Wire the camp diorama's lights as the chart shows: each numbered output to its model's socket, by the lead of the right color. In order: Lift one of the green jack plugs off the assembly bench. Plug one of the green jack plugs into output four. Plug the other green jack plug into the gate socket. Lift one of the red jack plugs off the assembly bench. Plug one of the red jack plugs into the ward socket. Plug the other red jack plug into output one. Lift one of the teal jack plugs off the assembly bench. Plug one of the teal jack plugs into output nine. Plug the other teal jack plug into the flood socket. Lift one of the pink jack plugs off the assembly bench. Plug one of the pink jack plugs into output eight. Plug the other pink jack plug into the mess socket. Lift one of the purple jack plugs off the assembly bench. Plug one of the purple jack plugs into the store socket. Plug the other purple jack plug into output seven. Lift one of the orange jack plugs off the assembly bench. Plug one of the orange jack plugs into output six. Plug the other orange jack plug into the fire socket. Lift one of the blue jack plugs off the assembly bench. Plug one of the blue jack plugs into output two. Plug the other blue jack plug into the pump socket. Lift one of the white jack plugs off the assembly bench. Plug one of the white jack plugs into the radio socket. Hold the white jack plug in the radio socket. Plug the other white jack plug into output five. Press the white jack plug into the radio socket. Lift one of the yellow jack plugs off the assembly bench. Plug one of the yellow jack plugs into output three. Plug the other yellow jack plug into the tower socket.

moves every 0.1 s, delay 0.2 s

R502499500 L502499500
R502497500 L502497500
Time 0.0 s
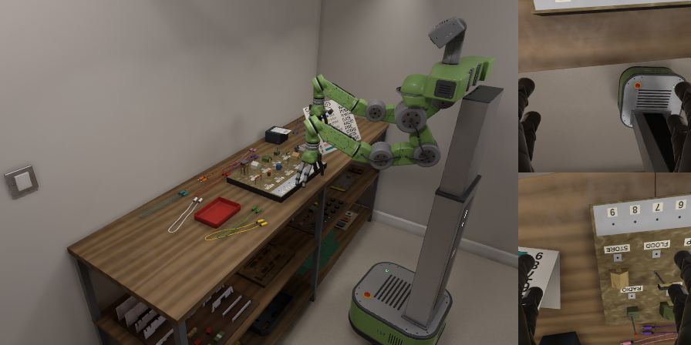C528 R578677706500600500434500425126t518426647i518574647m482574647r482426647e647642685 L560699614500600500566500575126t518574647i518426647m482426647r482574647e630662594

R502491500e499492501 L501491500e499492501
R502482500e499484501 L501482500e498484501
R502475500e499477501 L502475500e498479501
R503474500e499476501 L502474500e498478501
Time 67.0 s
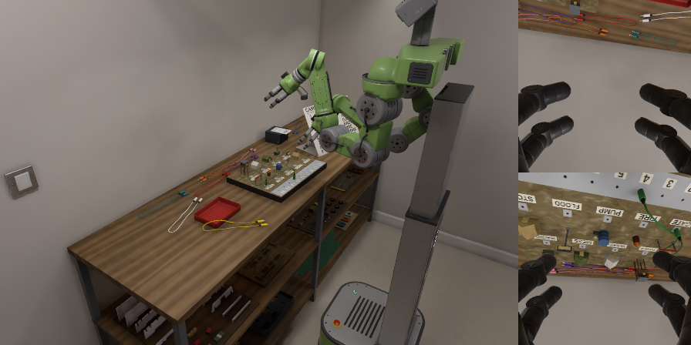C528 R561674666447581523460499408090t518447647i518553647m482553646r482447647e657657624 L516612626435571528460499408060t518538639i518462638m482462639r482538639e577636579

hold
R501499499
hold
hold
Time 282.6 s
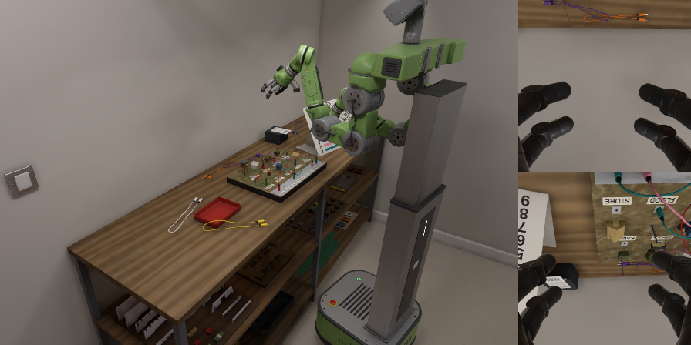C528 R582675705453582534441500419090t518447647i518553647m482553647r482447647e668658645 L514612660443571541441500419059t519538638i518462639m482462638r482537638e573635606

hold
hold
hold
B501500498
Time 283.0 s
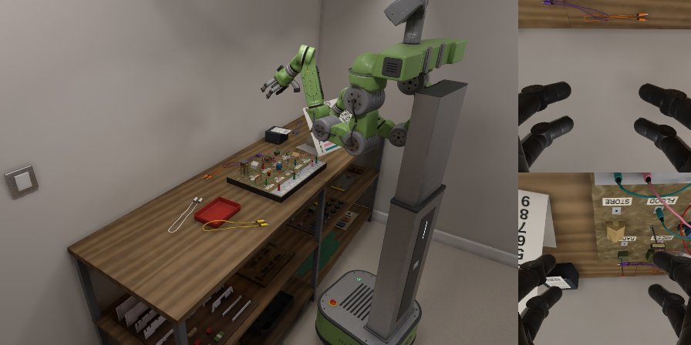C528 R582675705453582534441500419090t518447647i518553647m482553647r482447647e668658645 L514612660443571542441500419059t519538638i518462639m482462638r482537638e573635606

B502499490
B504497479
B506495468
B508494458
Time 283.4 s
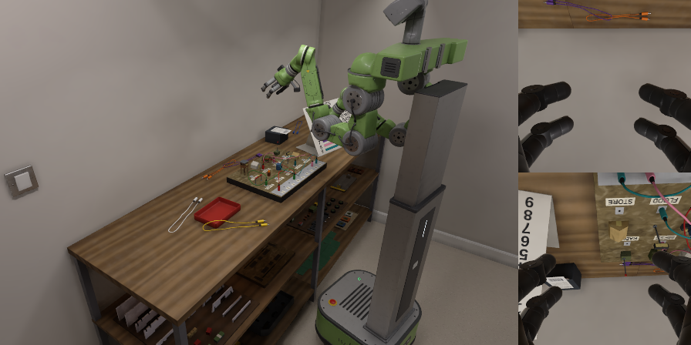C528 R584675706454582535440500420090t518447647i518553647m482553647r482447647e668658645 L515612663444571543440500420059t519538638i518462639m482462638r482537638e573635607

B509492448
B511491440
B512490433
B513489428
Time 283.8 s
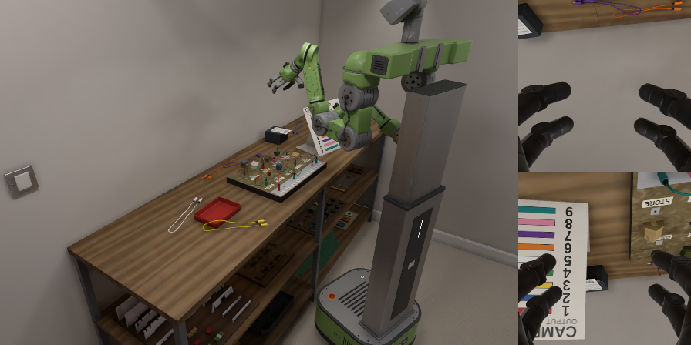C528 R599675719459582540429500429090t518447647i518553647m482553647r482447647e674658646 L525612685450571550429500429059t519538638i518462639m482462638r482537638e575635620

B514488424
B515488421
B515488419
B514488421
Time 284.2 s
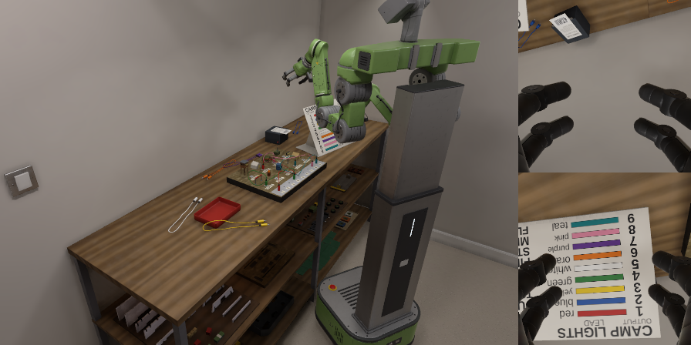C528 R627675734469582548416500446090t518447647i518553647m482553647r482447647e684658647 L548612718462571560416500446059t519538638i518462639m482462638r482537638e582635642

B514488423
B513489427
B512490433
B511491439
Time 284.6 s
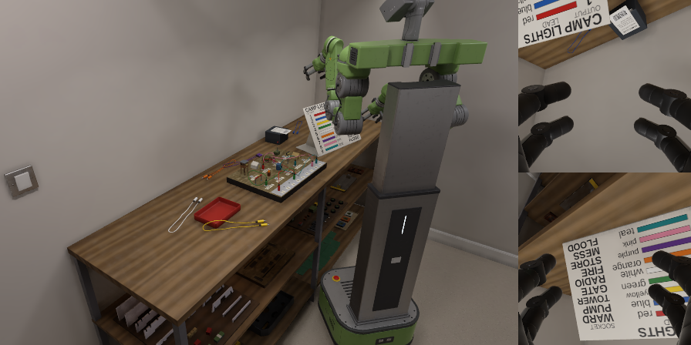C528 R660675743481582554405500467090t518447647i518553647m482553647r482447647e695658645 L579612746477571567405500467059t519538638i518462639m482462638r482537638e594635665

B510493448
B508494456
B506495466
B504497477
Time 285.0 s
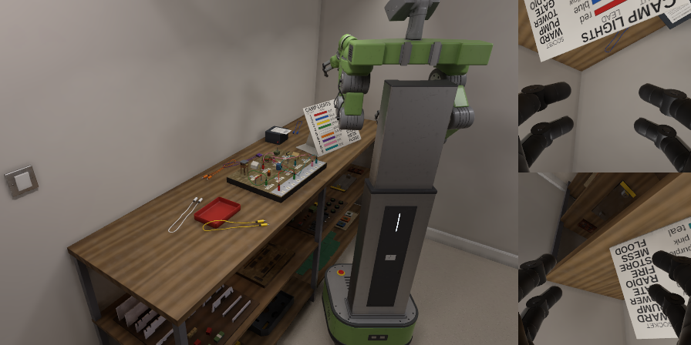C528 R683675744490582557401499483090t518447647i518553647m482553647r482447647e703658642 L604612760488571569402500483059t519538638i518462639m482462638r482537638e608635680

B502499489
hold
hold
hold
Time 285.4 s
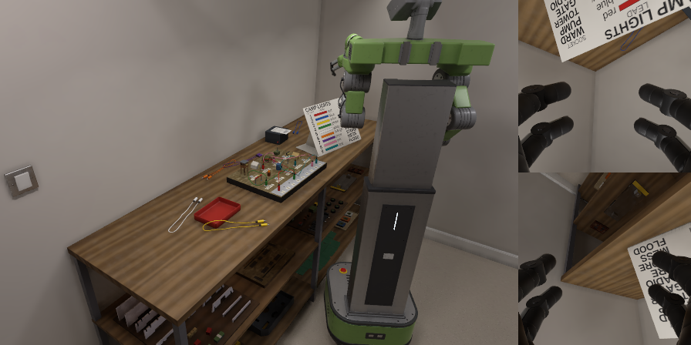C528 R694675744494582557400499490090t518447647i518553647m482553647r482447647e706658640 L616612765493571570400500490059t519538638i518462639m482462638r482537638e614635685

hold
hold
hold
hold
